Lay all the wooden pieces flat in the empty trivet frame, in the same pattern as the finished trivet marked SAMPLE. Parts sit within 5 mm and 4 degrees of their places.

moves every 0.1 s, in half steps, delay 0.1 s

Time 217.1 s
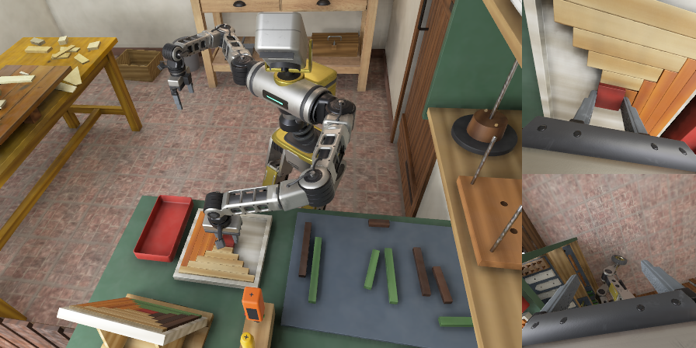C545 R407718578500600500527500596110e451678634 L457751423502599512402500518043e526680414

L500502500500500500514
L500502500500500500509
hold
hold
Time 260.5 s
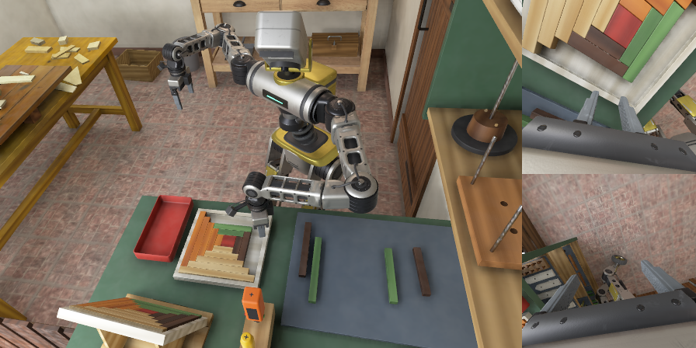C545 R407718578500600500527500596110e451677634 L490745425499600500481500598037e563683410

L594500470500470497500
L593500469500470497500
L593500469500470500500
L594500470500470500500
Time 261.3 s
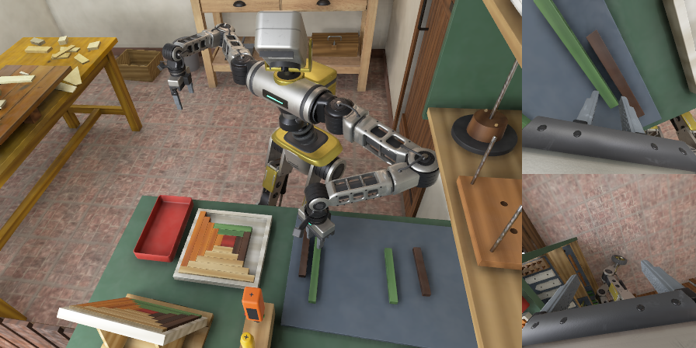C545 R407718578500600500527500596110e451677634 L532745412499600500439500579037e604678430

L592498472499470499500e556492560
L590498471500470500500e547498560
L591498470500470500500
L595500469501470499500
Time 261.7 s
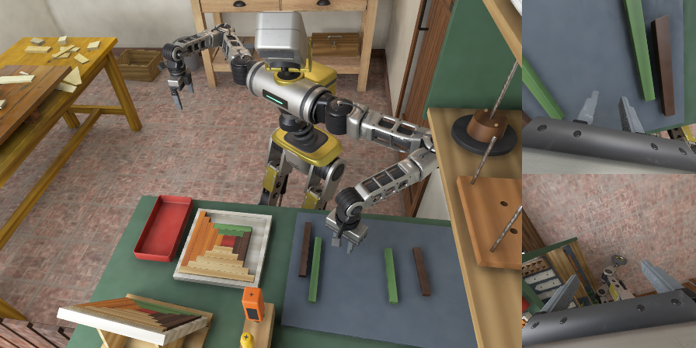C545 R407718578500600500527500596110e451677634 L553745406499600500422500562037e615676444

L597502468501470499500
L594504467500470500500
L590504469499470499500e516500534
L588504470499470499500e514504531
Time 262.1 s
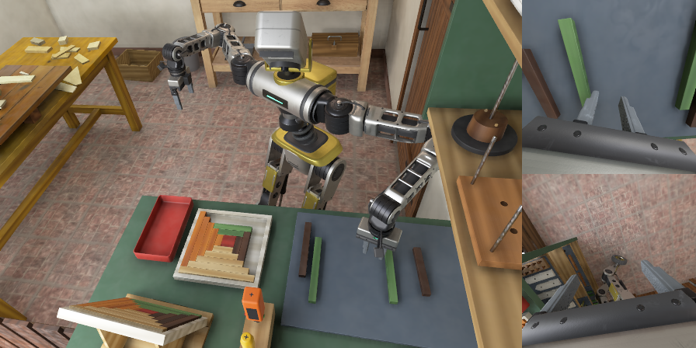C545 R407718578500600500527500596110e451677634 L574745399500600500409499543037e620675453

L590504471500470500500e509500522
L592506472500470500500e507500517
L588510470499470499500e502502506
L572516476499476499500
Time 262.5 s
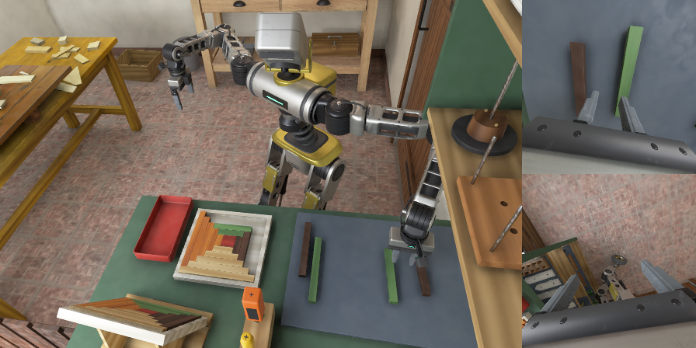C545 R407718578500600500527500596110e451677634 L594746392499600500402499520037e621675457

L549518486500484500500
L526522493
L507528496
L499524499
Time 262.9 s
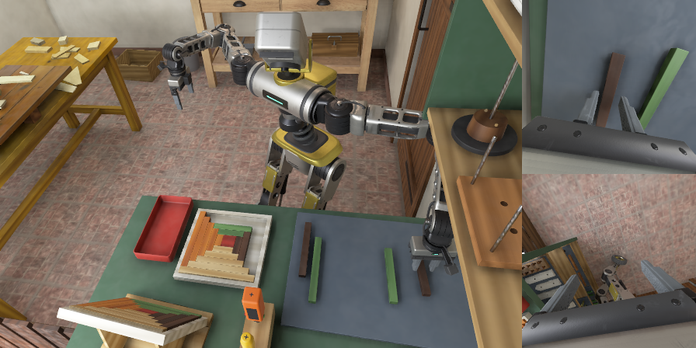C545 R407718578500600500527500596110e451677634 L603751389499600500401499510037e621676456

L497516500
hold
hold
hold
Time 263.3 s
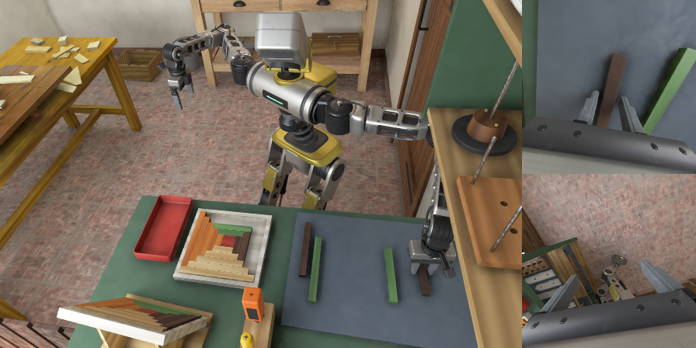C545 R407718578500600500527500596110e451677634 L603754389500600500401500510037e621676455

L500498500
L500496500500500500475
hold
hold
hold
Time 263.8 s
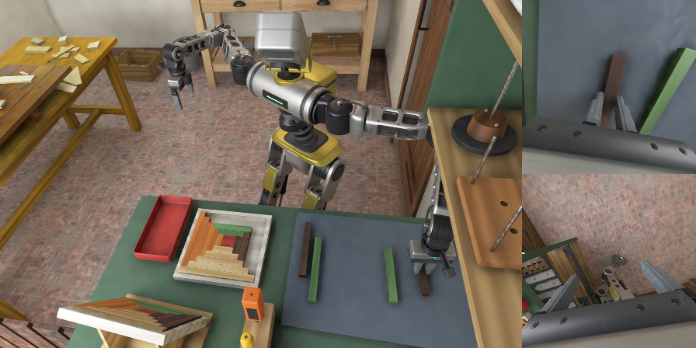C545 R407718578500600500527500596110e451677634 L603754389500600500401500510021e621676455

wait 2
L500492500
L501486501
L503478503
L500470503
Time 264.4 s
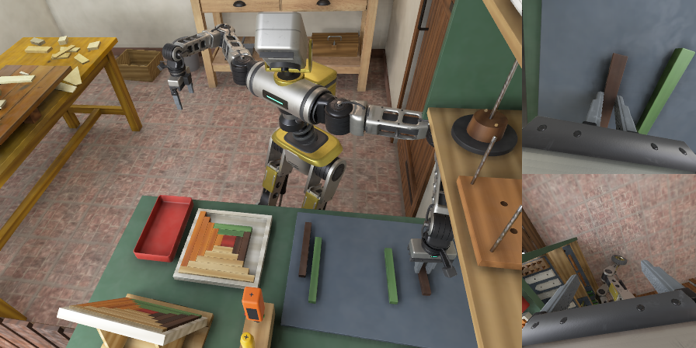C545 R407718578500600500527500596110e451677634 L603752389500600500401500510021e621675456

L478470506e502502506
L453474510e500504500
L431482513e498500494
L415488519501502499500e494498484
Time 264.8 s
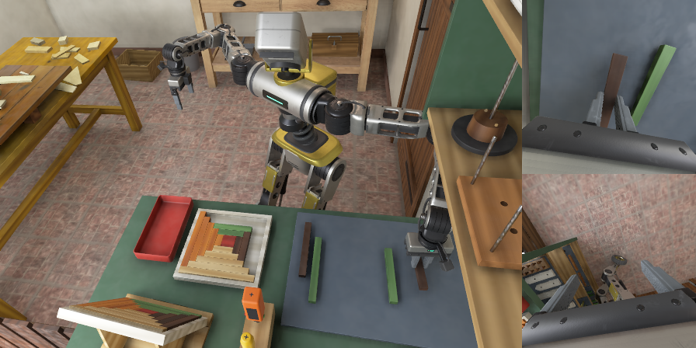C545 R407718578500600500527500596110e451678634 L596745391500600500401500510021e621675457

L407490521e491500478
L402492523500502500500e489502472
L404496524
L407498519501502501500
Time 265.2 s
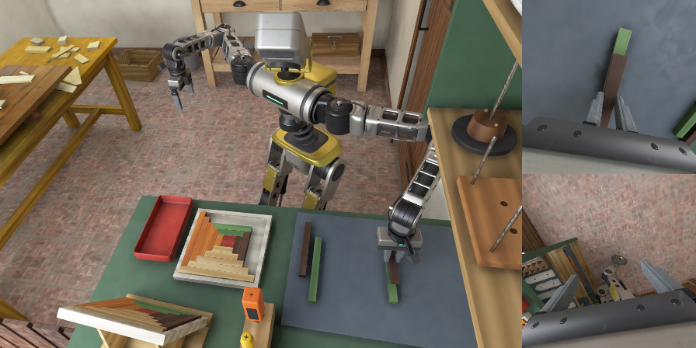C545 R407718578500600500527500596110e451677634 L575743396501600500401501512021e618675450

L405500517501502501500
L403500517
L404502518499502501500
L408504520
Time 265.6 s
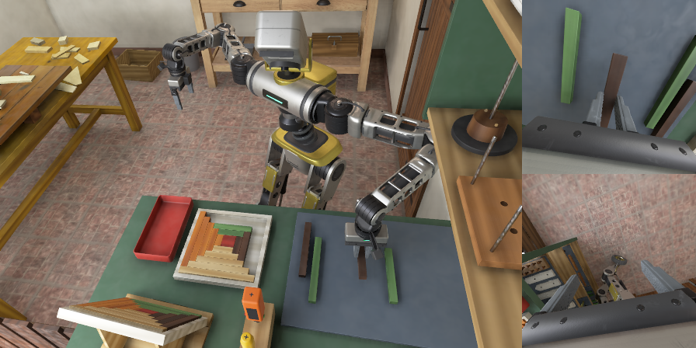C545 R407718578500600500527500596110e451677634 L554743400500600500401500513021e611676439

L407502521500502500500
L404498521
L407500521500502500500
L408502520
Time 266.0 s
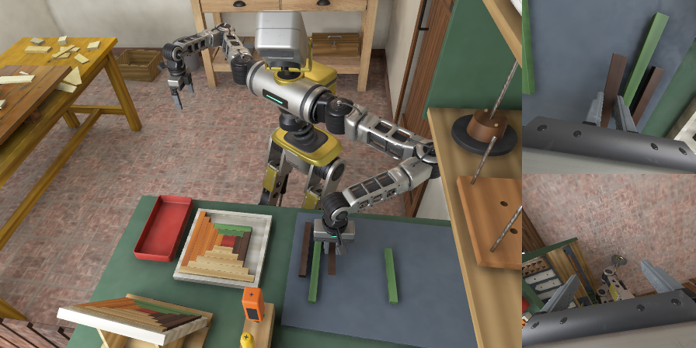C545 R407718578500600500527500596110e451677634 L533744404500600500401500514021e599679426

L407500519501502501500
L404500521
L405500523500502500500e416506457
L406500524e412504464
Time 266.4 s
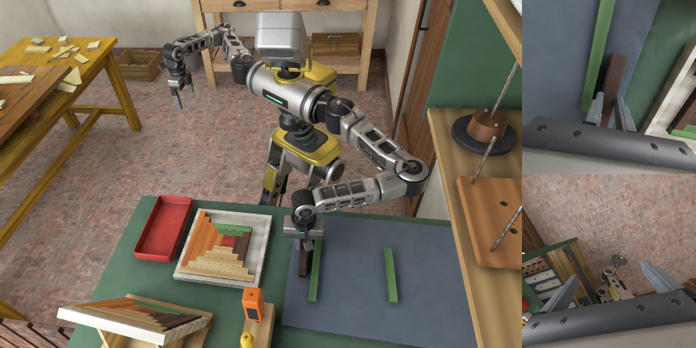C545 R407718578500600500527500596110e451677634 L512744409500600500401500515021e581682415

L405496523499502501500e410504471
L405496523e408506477
L405500520501502501500e406508484
L408506517501504501500e408506490
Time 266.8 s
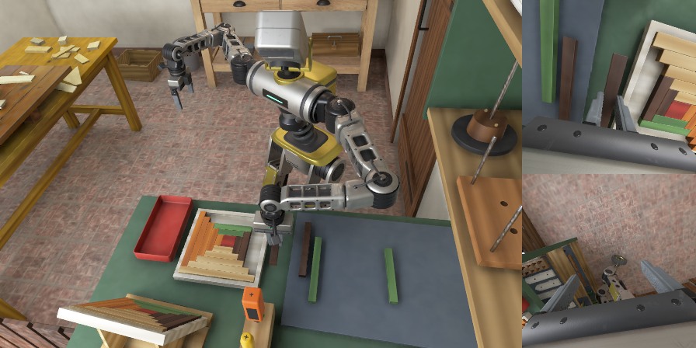C545 R407718578500600500527500596110e451676634 L491743414500600500401500517021e560683410

L427508514
L451506508
L476508503
L493512501
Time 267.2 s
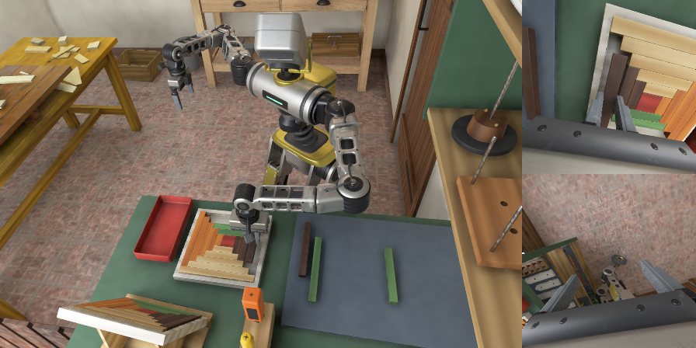C545 R407718578500600500527500596110e451678634 L477745417500600500402500518021e548684409

L500508500
hold
L500500500
hold
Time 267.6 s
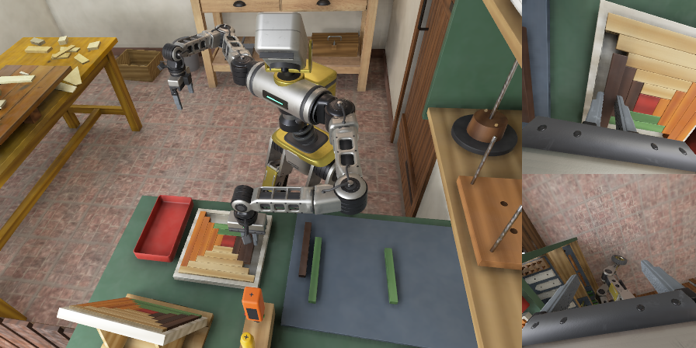C545 R407718578500600500527500596110e451678634 L476747417500600500402500518021e548685409

L500502500
L503508497499500499500
L503516495
L502520496
L501520499
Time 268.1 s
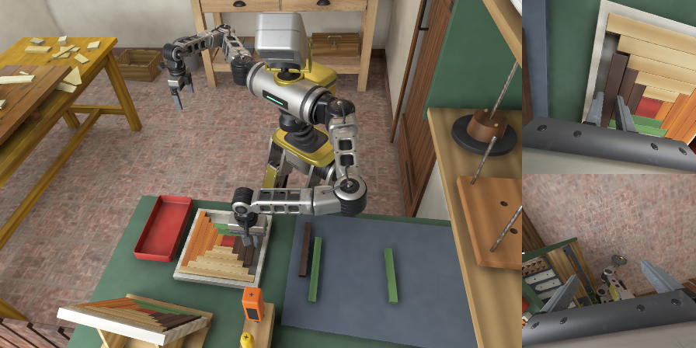C545 R407718578500600500527500596110e451678634 L477750416500600500402500518021e548686409

L499514496
L495506494
L490502495
L489502499
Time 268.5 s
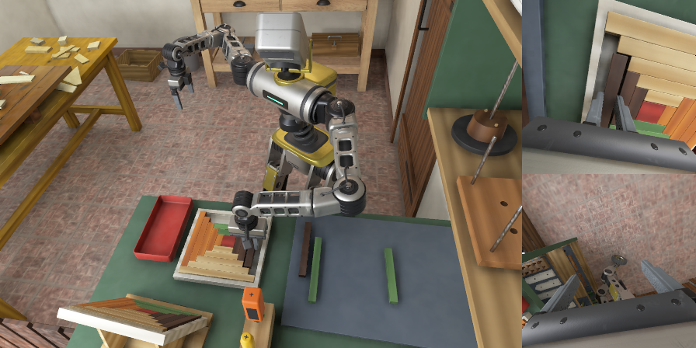C545 R407718579500600500527500596110e451678634 L476751415501600500402501518021e547687410

hold
hold
hold
L497502500500500500515
L497502500500500500509
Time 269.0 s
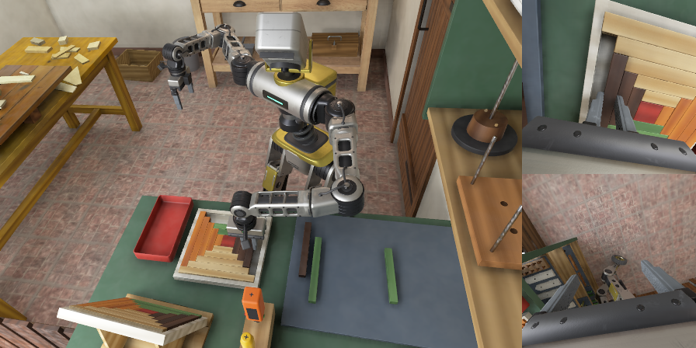C545 R407718578500600500527500596110e451678634 L475751415501600500402501518021e546687410

hold
hold
hold
hold
L500494500
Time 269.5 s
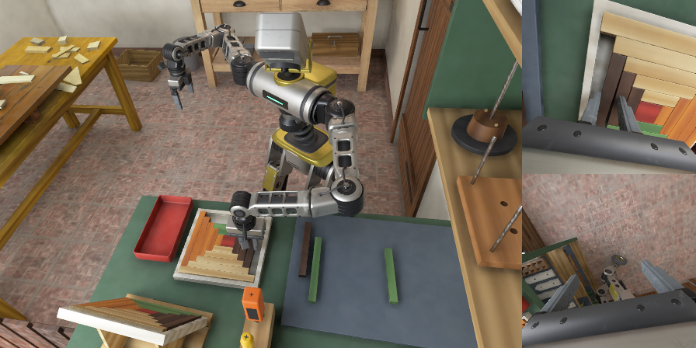C545 R407718578500600500527500596110e451678634 L475751415500600500402500518030e546687410

L500486500
L500478500
L504474499500500500507
L524480494
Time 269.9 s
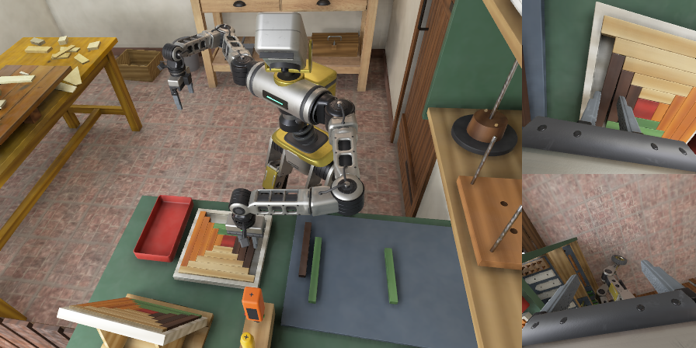C545 R407718578500600500527500596110e451678634 L475747415500600500402500518031e547685409

L545486487
L568490480
L584492477
L592496477500498500500
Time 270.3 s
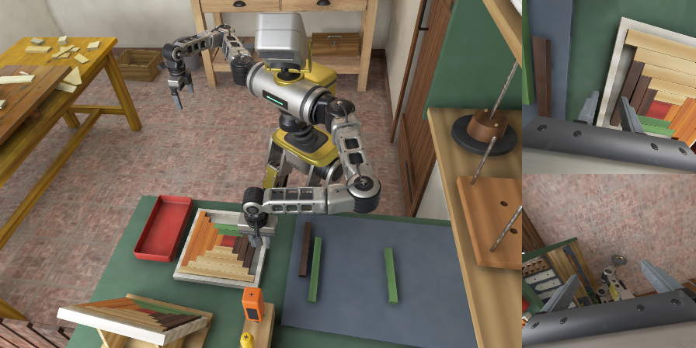C545 R407718578500600500527500596110e451678634 L489744411500600500402500518037e561684410

L594500476
L594502476
L594504476
L596502476
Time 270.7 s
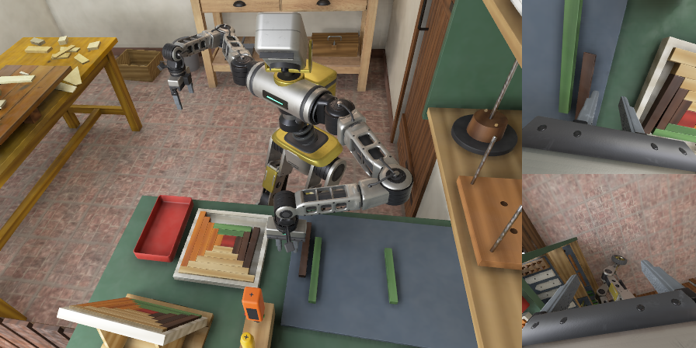C545 R407718578500600500527500596110e451678634 L510745406500600500402500517037e582682415

L598500475500498500500
L597500473
L594502473
L594502473
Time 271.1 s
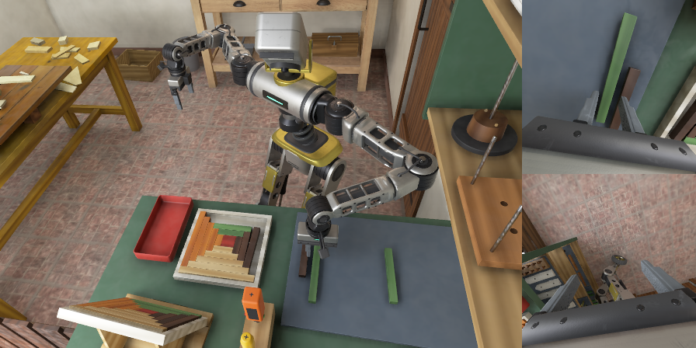C545 R407718578500600500527500596110e451678634 L532745400500600500401500517037e599680426

L595500475
L595498477501498499500
L598498477
L597500473
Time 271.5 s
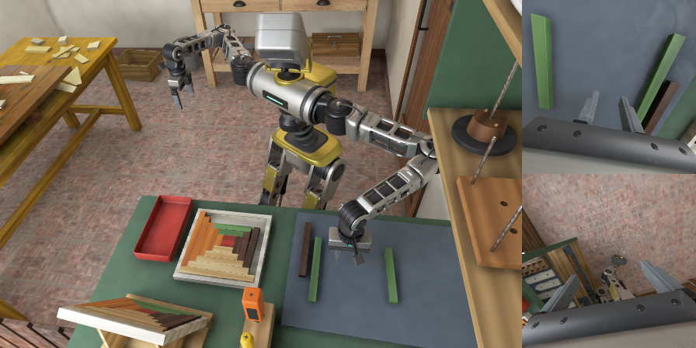C545 R407718578500600500527500596110e451678634 L553745395500600500401500516037e610677437

L594504467e530496540
L595504469500498500500e525500534
L591504473e519498531
L569512481
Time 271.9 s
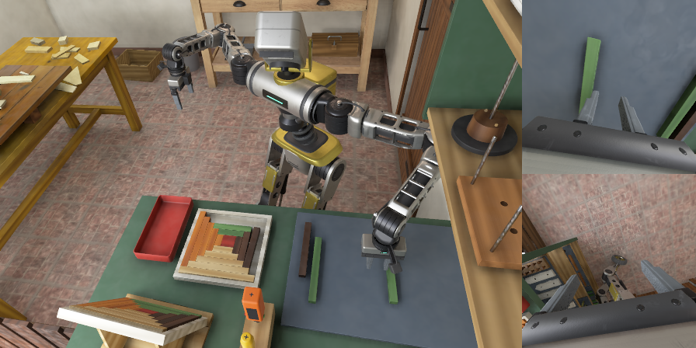C545 R407718578500600500527500596110e451676634 L574745388499600500401499515037e616676446

L545518490
L522526494
L506532498
L497528497
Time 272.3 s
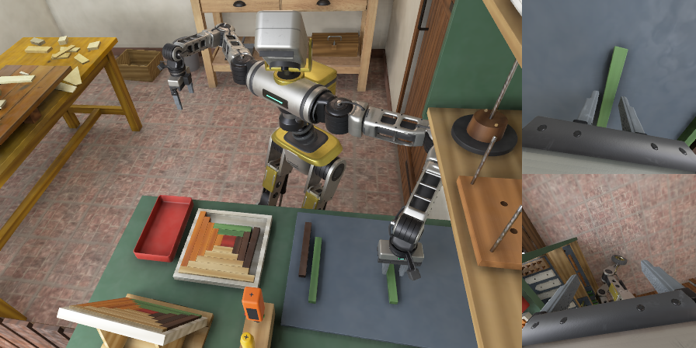C545 R407718578500600500527500596110e451677634 L580751387500600500401499515037e616676446

L499520499
hold
L500502500
hold
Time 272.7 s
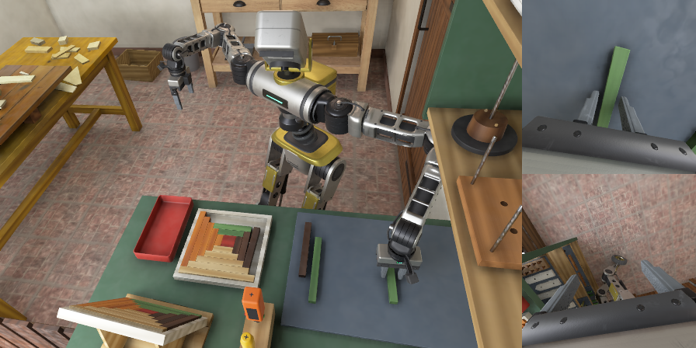C545 R407718578500600500527500596110e451677634 L580754386500600500401500515037e615676445

hold
L499502499
L499502499500500500475
L500502500
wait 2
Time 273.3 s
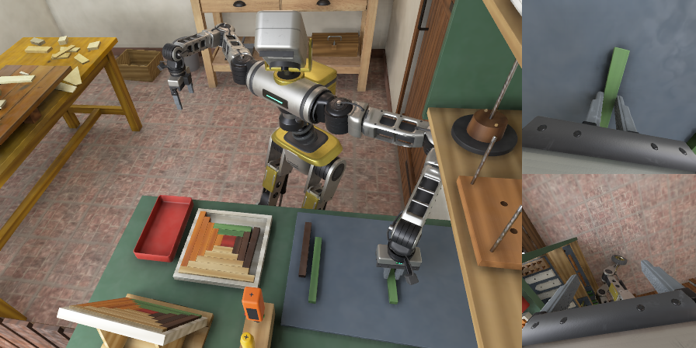C545 R407718578500600500527500596110e451677634 L580754386500600500401500515021e615676445

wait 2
L501494499
L501488499
L500478500
L497470503
L480468510500508500500
